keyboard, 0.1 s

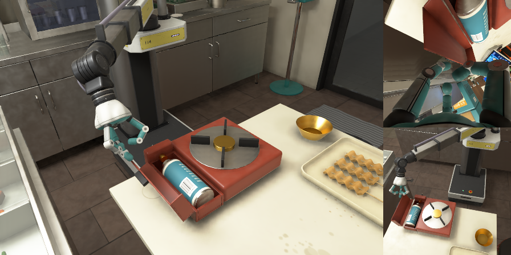R -184 470 564, 35 81 -47, 69 -57 -46, 10, tips 0 0 147, 16 10 109, -17 10 108. Camera 623, -2 57 82, 100 4 0

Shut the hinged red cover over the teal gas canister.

> a5 f6 s2 i3 e3
